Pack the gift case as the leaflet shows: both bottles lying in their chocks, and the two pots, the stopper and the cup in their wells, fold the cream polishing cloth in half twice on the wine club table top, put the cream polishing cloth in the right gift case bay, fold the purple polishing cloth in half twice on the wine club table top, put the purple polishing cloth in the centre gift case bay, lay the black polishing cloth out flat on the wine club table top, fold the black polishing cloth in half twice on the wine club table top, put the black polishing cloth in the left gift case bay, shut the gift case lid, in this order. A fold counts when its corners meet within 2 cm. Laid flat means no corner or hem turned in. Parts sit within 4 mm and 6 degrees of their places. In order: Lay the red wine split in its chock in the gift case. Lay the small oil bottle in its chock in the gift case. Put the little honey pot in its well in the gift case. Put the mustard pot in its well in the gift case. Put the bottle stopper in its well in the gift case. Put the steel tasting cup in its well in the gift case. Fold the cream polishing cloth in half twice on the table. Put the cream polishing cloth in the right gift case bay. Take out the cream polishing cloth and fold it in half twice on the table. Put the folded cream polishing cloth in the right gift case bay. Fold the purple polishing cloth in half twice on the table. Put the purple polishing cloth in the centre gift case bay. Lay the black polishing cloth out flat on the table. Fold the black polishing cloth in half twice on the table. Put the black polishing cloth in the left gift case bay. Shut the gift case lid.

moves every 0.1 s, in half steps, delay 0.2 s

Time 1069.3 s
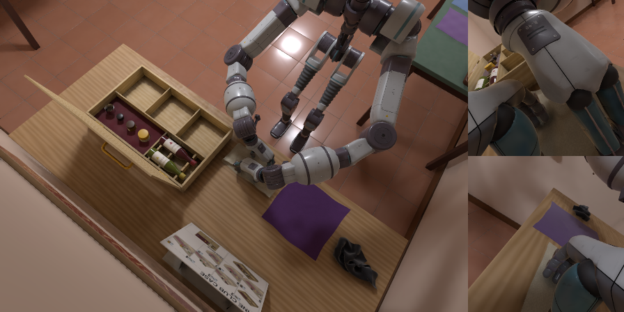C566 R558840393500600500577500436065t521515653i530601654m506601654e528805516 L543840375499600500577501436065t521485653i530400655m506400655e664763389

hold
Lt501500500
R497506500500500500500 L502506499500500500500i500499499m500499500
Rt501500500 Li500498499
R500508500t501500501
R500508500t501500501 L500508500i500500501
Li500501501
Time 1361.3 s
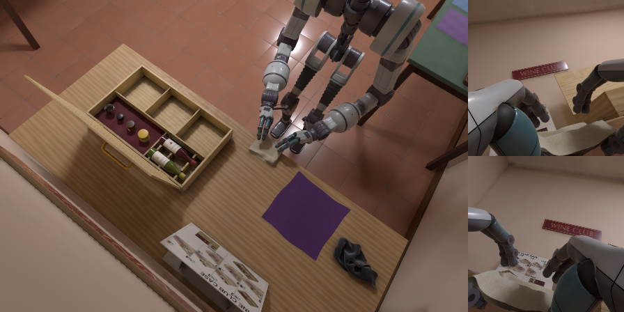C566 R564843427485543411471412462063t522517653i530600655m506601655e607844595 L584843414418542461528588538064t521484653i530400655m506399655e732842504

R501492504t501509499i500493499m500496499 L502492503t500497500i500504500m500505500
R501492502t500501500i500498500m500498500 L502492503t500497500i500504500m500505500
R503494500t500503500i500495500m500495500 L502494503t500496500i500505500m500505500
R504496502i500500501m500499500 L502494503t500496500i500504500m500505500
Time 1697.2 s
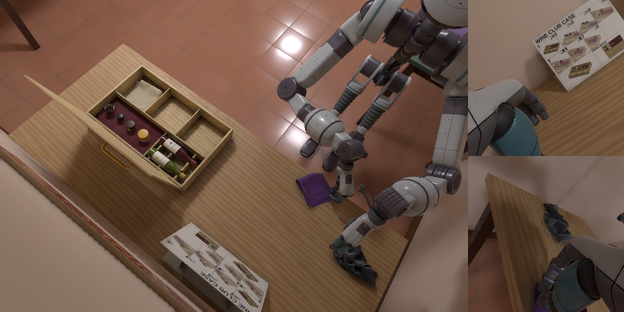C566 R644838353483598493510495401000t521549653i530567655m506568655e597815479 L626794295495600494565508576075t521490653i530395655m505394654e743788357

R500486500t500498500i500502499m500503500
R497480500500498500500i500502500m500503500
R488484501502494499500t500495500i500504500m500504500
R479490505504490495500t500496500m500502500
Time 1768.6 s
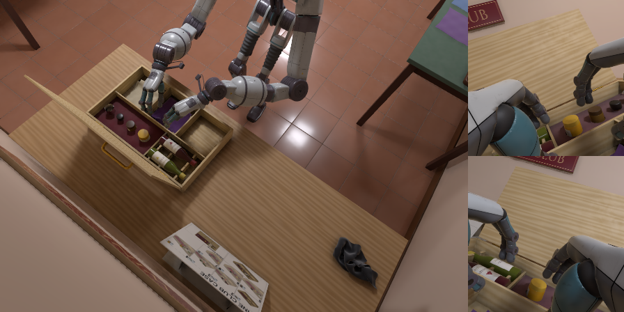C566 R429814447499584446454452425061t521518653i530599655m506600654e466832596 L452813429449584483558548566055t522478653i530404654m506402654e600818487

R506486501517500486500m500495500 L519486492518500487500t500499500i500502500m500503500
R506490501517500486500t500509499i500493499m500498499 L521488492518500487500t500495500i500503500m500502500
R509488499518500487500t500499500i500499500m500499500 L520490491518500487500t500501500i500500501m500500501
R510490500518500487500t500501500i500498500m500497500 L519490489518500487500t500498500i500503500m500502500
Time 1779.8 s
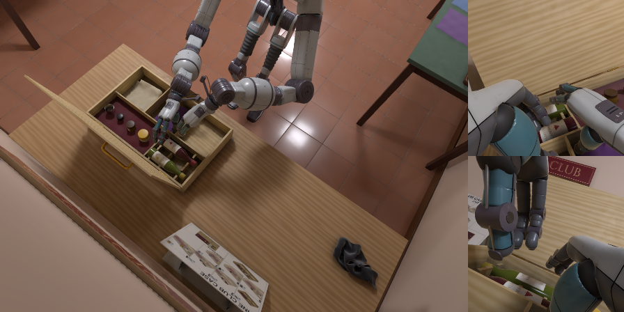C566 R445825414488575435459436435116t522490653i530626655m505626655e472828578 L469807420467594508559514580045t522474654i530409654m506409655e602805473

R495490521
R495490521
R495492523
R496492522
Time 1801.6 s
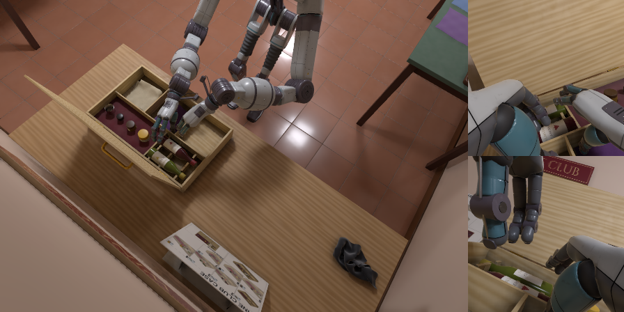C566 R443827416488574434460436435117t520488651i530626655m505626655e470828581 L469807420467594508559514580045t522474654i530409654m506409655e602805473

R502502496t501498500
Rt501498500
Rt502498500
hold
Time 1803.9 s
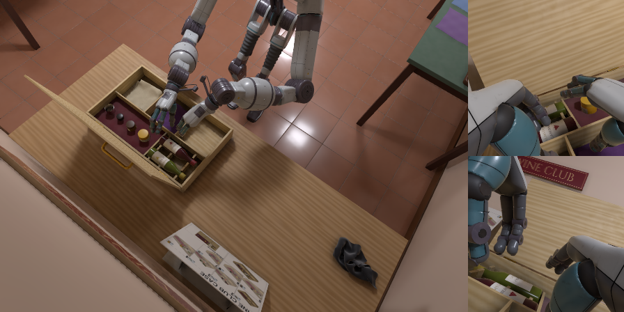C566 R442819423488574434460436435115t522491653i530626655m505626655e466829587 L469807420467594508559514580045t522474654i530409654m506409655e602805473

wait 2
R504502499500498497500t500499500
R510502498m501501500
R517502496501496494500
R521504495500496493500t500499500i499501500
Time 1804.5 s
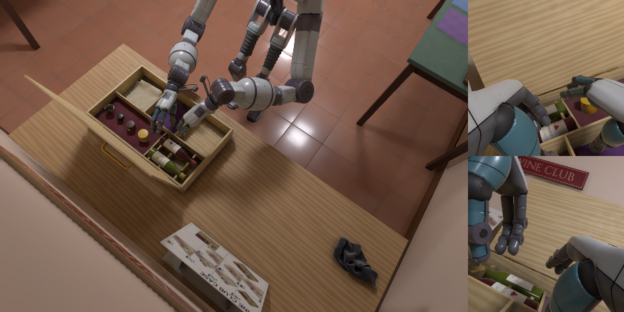C566 R443820423489574434460436434115t522490653i530626655m505626655e466829587 L469807420467594508559514580045t522474654i530409654m506409655e602805473

R521504495501496492500m500501500
R521508495501496492500t500499500
R517506493501496494500
R517510493501496494500
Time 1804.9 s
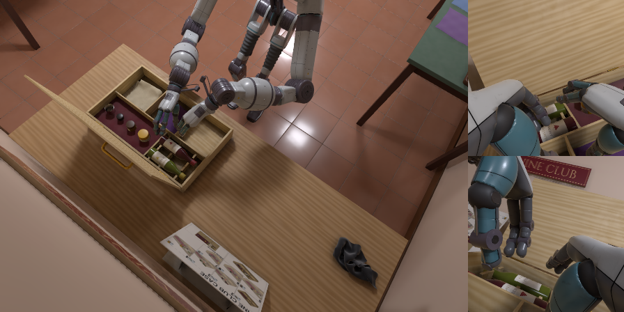C566 R447821422494575434458439433116t521489653i529625655m506627655e466829586 L469807420467594508559514580045t522474654i530409654m506409655e602805473

R517512493
R513516494
R511516495
R507510495
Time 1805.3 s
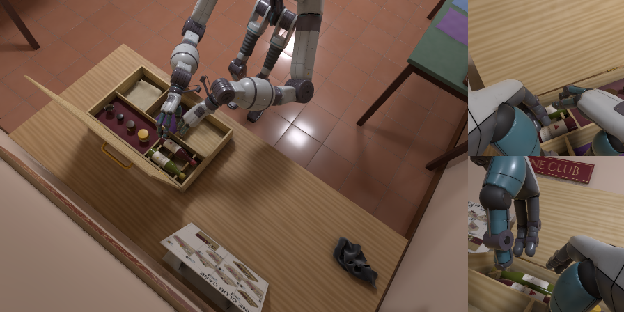C566 R450823421498576435458440432117t521489653i529625655m506627655e466828585 L469807420467594508559514580045t522474654i530409654m506409655e602805473

R503506498
hold
R498502501
hold
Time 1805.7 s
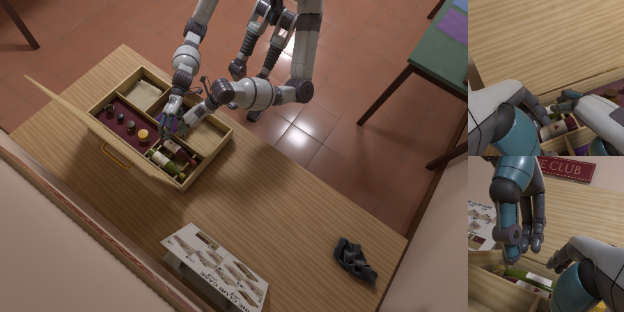C566 R452825420498576435458440432117t521489653i529625655m506627655e468829585 L469807420467594508559514580045t522474654i530409654m506409655e602805473

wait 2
R500502500
R498506501
R498510501
R500510500
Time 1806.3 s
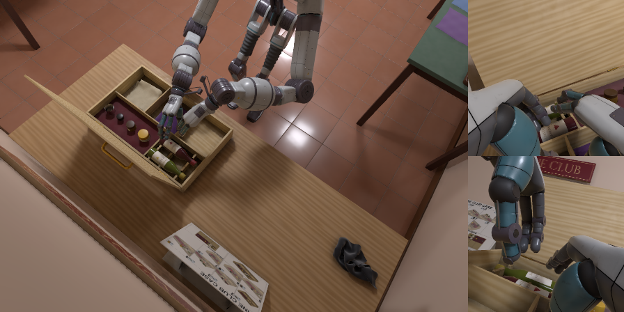C566 R451825420498576435458440432117t521489653i529625655m506627655e468829585 L469807420467594508559514580045t522474654i530409654m506409655e602805473

R500508500
hold
R500504500
hold
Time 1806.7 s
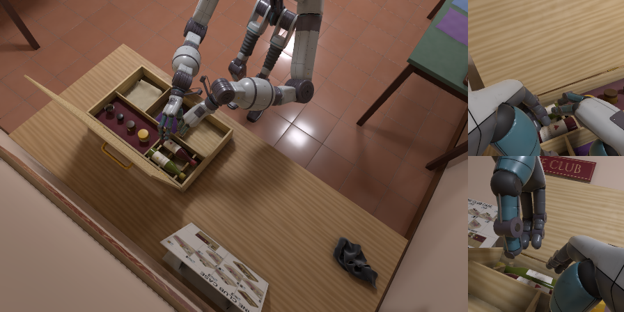C566 R451827420498576435458440432117t521489653i529625655m506627655e469830585 L469807420467594508559514580045t522474654i530409654m506409655e602805473

hold
R500502500
hold
hold
R500502500
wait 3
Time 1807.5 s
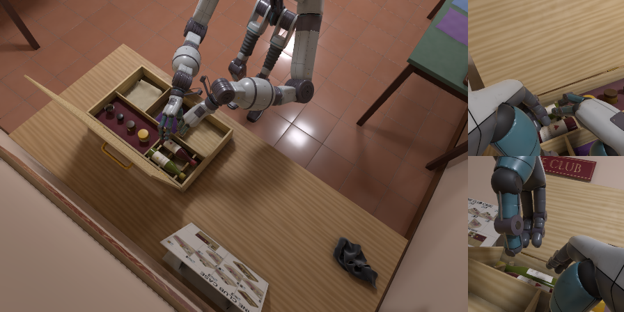C566 R451827420498576435458440432116t522489653i529625655m506627655e469830585 L469807420467594508559514580045t522474654i530409654m506409655e602805473

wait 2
R499502498
R498502497t499499499
R497502495
R495500493
R495500493
R495500493
R495502493
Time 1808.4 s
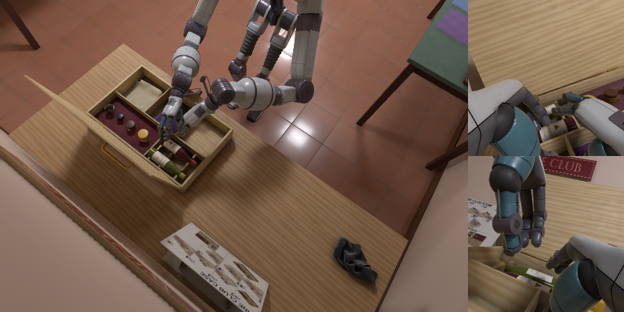C566 R451827420498576435458441432117t522488652i529625655m506627655e469829585 L469807420467594508559514580045t522474654i530409654m506409655e602805473

R495502493t499500499
R495500493t499498499
R495500493t499496498
R495500493
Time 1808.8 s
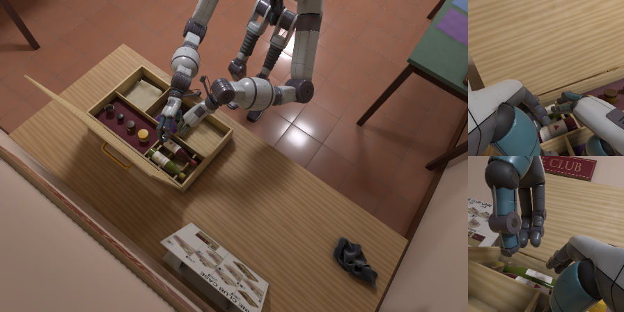C566 R450827418498576435458440432118t521488652i529625655m506627655e468829584 L469807420467594508559514580045t522474654i530409654m506409655e602805473

R497502495
R498502497
hold
hold
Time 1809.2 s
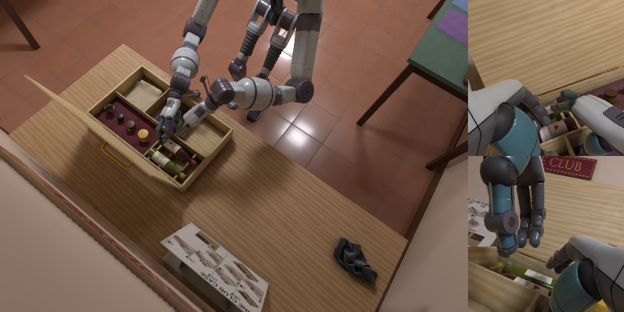C566 R449827417498576435458440432119t521484650i529625655m506627655e468828582 L469807420467594508559514580045t522474654i530409654m506409655e602805473

Rt499499500
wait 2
R499502498
R498502497t499500500
R498500497t499501500
hold
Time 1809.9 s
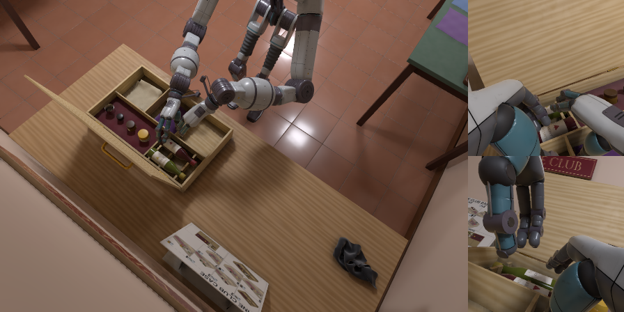C566 R449827417498576435458441432119t521483650i529625655m506627655e468828582 L469807420467594508559514580045t522474654i530409654m506409655e602805473

R499500498
hold
R500498500
R500498500t500502502
R500498500t501503502
Rt501504502
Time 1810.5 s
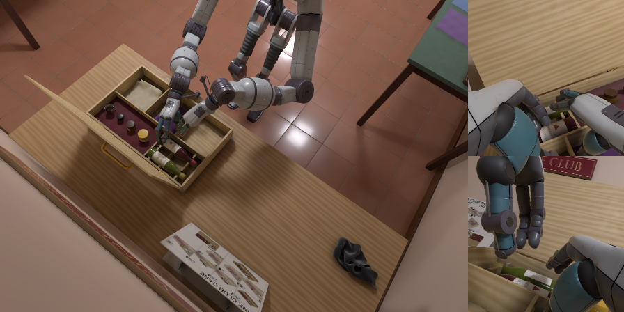C566 R449827417498576435458440432119t520484650i529625655m506627655e468828582 L469807420467594508559514580045t522474654i530409654m506409655e602805473

hold
R500498500
hold
hold
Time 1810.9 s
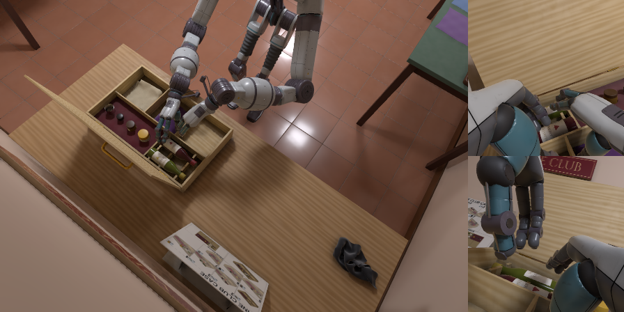C566 R449827417498576435458440432117t521489652i529625655m506627655e468828582 L469807420467594508559514580045t522474654i530409654m506409655e602805473

hold
hold
R500494503
R498488504
R495482506
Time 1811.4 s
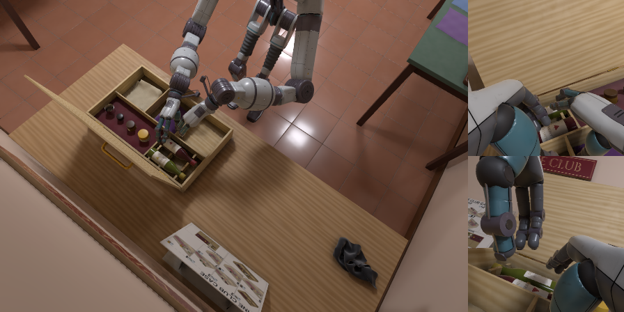C566 R449827417498576435458440432117t521489652i529625655m506627655e468828582 L469807420467594508559514580045t522474654i530409654m506409655e602805473

R494480509498500501500
R489482512498502504500
R488488514499502506500t500501501m500499500
R486488515500504507500
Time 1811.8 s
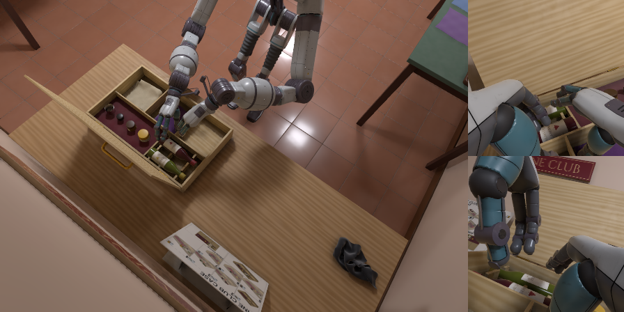C566 R448823418498575434458440432117t521489652i529625655m506627655e466827583 L469807420467594508559514580045t522474654i530409654m506409655e602805473

R484488516500504507500i500501500
R484490516499504506500
R482488515499504506500
R486490512499504506500
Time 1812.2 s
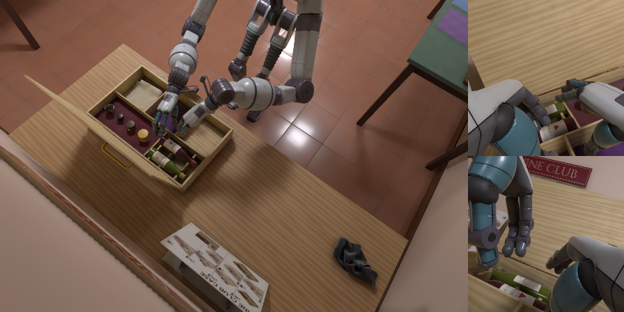C566 R445821421493575434459438433116t521489653i529625655m506626655e466828585 L469807420467594508559514580045t522474654i530409654m506409655e602805473

R491494509
hold
hold
hold
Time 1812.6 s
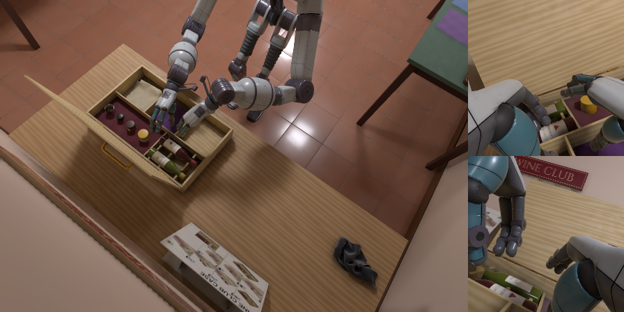C566 R442819424489574434460436435115t521491653i529626655m506626655e466829587 L469807420467594508559514580045t522474654i530409654m506409655e602805473

hold
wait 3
R502502496
R503504490502498496500t500499500i500501500m500501500
R503506483501496492500
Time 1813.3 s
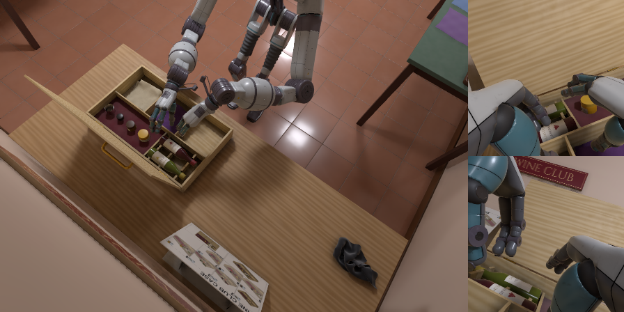C566 R442819424489574434460436435116t521490653i529626655m506626655e466829587 L469807420467594508559514580045t522474654i530409654m506409655e602805473

R501508480500494490500i500501500
R502512482501494492500
R504512485503496493500
R505516489
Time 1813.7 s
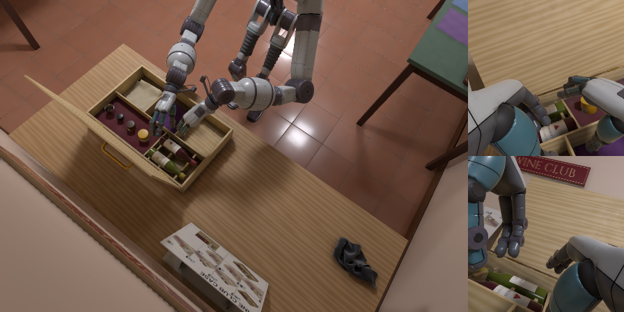C566 R443820420494575434459438433117t521489653i529626655m506627655e464827585 L469807420467594508559514580045t522474654i530409654m506409655e602805473

R504518492499498498500
R501518494
R500512497
hold
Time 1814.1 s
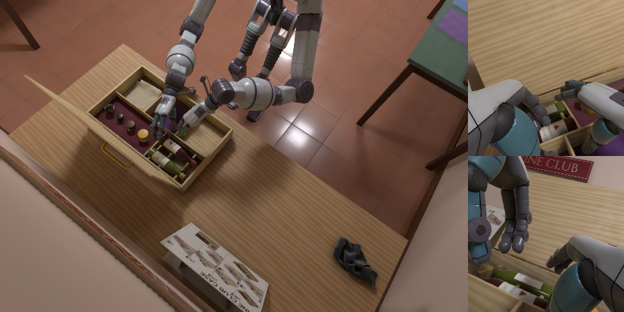C566 R444824418497576435458440432118t521489653i529627654m506627655e464826583 L469807420467594508559514580045t522474654i530409654m506409655e602805473

hold
hold
hold
R499504498
R499508498
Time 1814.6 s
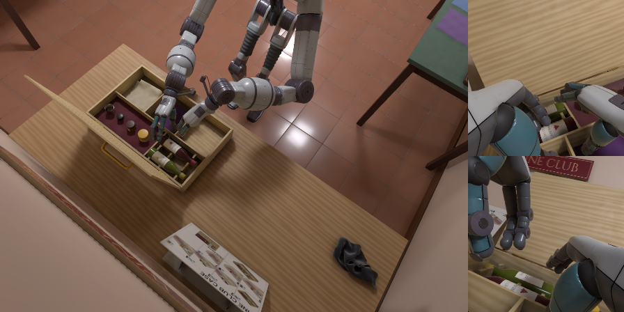C566 R444825418497576434458440432118t521489653i529627654m506627655e464826583 L469807420467594508559514580045t522474654i530409654m506409655e602805473

R500510500
R500510500
R500508500
hold
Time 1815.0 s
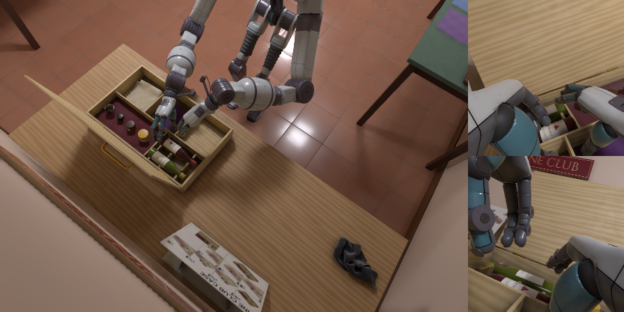C566 R443826418498575434458440432118t521489653i529627654m506627655e464826583 L469807420467594508559514580045t522474654i530409654m506409655e602805473

R501504502
hold
R500504500
hold
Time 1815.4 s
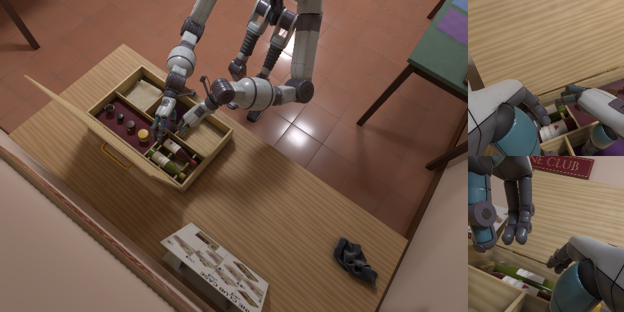C566 R444827418498575434458440432117t521490653i529627654m506627655e465827583 L469807420467594508559514580045t522474654i530409654m506409655e602805473

Rt500498500
hold
Rt500498499
Rt500498500
Rt500498500
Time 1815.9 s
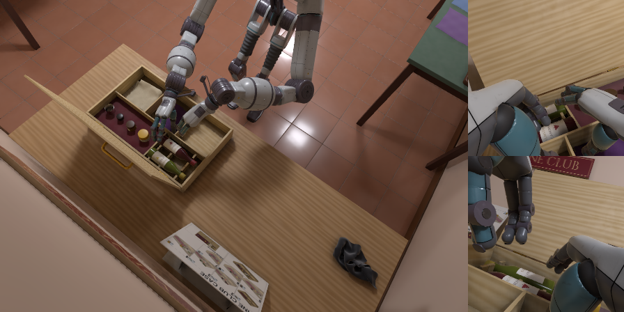C566 R443827418498576435458440432117t521490653i529627654m506627655e465827583 L469807420467594508559514580045t522474654i530409654m506409655e602805473

hold
R502502499t500498499
Rt500497499
hold
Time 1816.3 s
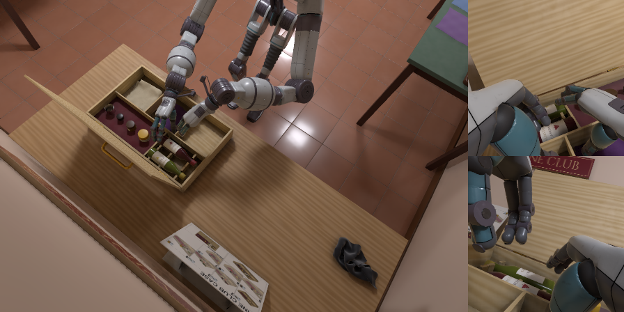C566 R443827418498576435458440432117t521490653i529627654m506627655e465827583 L469807420467594508559514580045t522474654i530409654m506409655e602805473

hold
hold
R500502497
R501502494
